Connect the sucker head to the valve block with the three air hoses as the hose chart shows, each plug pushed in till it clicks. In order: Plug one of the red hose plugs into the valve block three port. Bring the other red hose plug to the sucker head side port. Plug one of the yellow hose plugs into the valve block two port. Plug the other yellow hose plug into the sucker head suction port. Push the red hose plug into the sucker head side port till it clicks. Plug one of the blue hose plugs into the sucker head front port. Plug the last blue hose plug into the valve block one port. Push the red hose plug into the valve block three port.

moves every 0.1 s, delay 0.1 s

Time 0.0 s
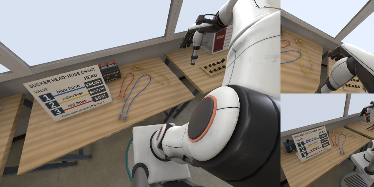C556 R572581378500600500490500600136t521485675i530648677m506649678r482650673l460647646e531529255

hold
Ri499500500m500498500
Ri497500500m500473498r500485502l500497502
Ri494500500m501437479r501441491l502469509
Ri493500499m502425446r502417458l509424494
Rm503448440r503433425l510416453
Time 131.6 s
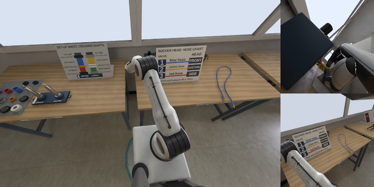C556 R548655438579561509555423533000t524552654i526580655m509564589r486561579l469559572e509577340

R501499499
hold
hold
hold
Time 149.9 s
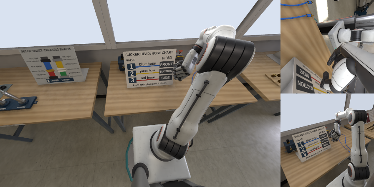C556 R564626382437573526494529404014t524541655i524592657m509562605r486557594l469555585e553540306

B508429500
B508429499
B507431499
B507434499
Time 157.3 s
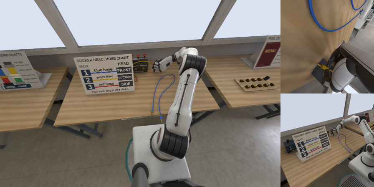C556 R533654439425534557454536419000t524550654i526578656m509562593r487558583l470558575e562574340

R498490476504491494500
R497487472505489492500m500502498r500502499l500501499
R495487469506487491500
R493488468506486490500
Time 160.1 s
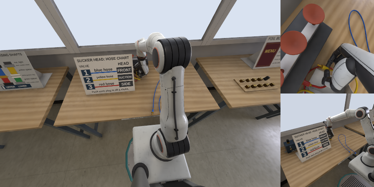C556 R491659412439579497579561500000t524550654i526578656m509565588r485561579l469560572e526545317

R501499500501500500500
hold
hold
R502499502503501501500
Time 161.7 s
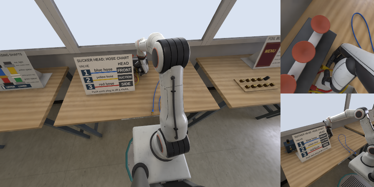C556 R491659419439579503579561502000t524550654i526578656m509565588r485561579l469560572e525546319

R499498503500502501500
Rt504516493
hold
hold
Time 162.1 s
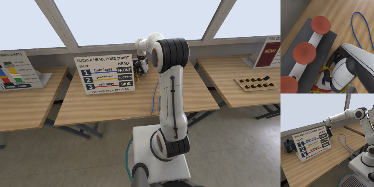C556 R491659420438579504579562500000t524550654i526578656m509565588r485561579l469560572e525547319

hold
R500498503500501500500
R499497506500503500500
R498497508500503500500
R499497509500503500500
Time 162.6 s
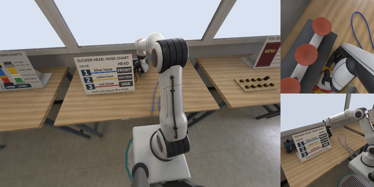C556 R491659421438579505579562498000t523550654i526578656m509565588r485561579l469560572e525547320

R499498511501502500500
R499498512501501500500
R499498509
R499497508501500500500t505515493
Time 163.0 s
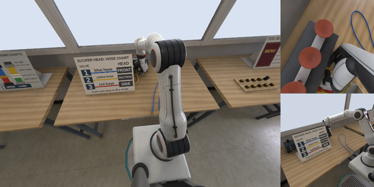C556 R490659424439579507579562495000t521551654i526579656m509565588r485561579l469560572e524549322

hold
hold
R500498502502497500500
R501498499502495500500
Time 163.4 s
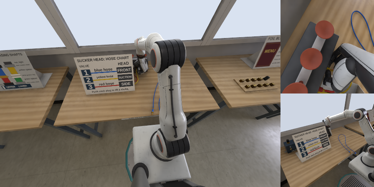C556 R490659424439579508579562495000t519551653i526579656m509565588r485561579l469560572e524549322

R501499497502495500500
R502499496501495500500
R501499496
hold
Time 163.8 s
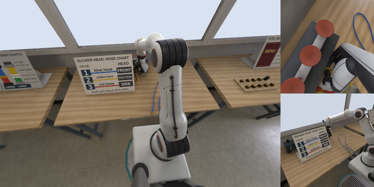C556 R491659423438578506579562502000t522551654i526578656m509565588r485561579l469560572e525547320

hold
R501499498t502508497i502492496
R501499499t499500500i500499500
Rt500499500i500501500
R500500499t500499500i499501500
R500500499t501499499i500502499
R501499499t500498499i499502499
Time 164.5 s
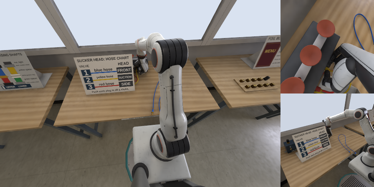C556 R491659423438578506579562502002t522548654i526580657m509565588r485561579l469560572e525548320

R503496499t501491500i499511499m500498506r500498505l501497503
R505493498t501489501i498511500m500499508l500498504
R508490495t502495501m500499508r500497509l501497507
R510488491t501501500m499500509r500499506l501499505
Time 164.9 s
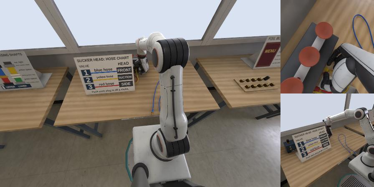C556 R492657423438578506579562502017t523539654i525591656m509563595r486559584l469558576e526547320

R511487487m499499508r500500505
R512487483m500499506r500500503l500500502
R513488480r500500503l500500502
R512489479r500500503l500500502
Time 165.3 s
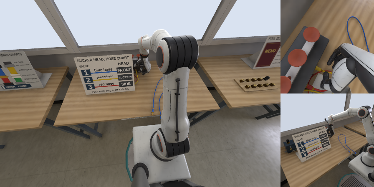C556 R497652417438578506579562503014t524541654i524593656m509561604r486558591l469556581e528542314

R509491482r500499502l501500502
R506493487
R503497493l501499502
hold
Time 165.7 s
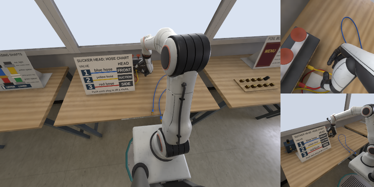C556 R500649410438578506578562503014t524541654i524593656m509561605r486557594l470556583e530538307

hold
hold
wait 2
R501498499
R502498499
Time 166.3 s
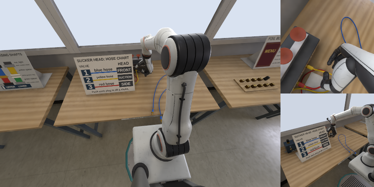C556 R500649410438578506579562502014t524541654i524593656m509561605r486557594l470555585e530538306

hold
hold
hold
R498499502499498498500t501504500i501495500
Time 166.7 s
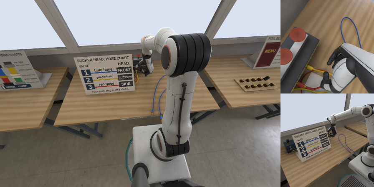C556 R501649410438578506579562502014t524541654i524593656m509561605r486557594l470555585e530538306

R494499505496497497500
R490500508494495496500i500495500
R488501509492494495500t500502500i500498500
R486500510491494494500t500498500i500499500
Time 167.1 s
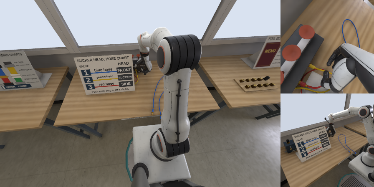C556 R498649412442582497582558503008t525545654i525587657m509561605r486557594l470555585e528541311

R484500510491494493500t500500499i501497499r500500499l500500499
R483501508492495492500t500501500i500499500r500500501l501500500
R483502507492496491500t500502500i500498499r500501500
R484502505493497490500t500505499i500496498m500500497r500501497l500501497
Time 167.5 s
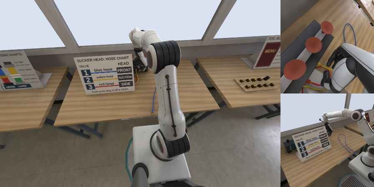C556 R491650416453587482588548502007t525546654i525586656m509561605r486557594l470555584e521551323

R483502503494498489500t500501501i500501501m500500501r500501500l500500501
R482501501495499488500i500502501r500500501l500500501
R482502501496499487500
R480502500498499487500
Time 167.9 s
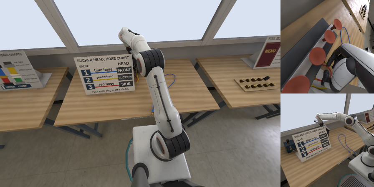C556 R485651417470591473595531500005t525547655i525586657m509561605r486558594l470556585e512564332

R479503498500499488500
R479504496501499491500
R483505496501500495500
R487505496
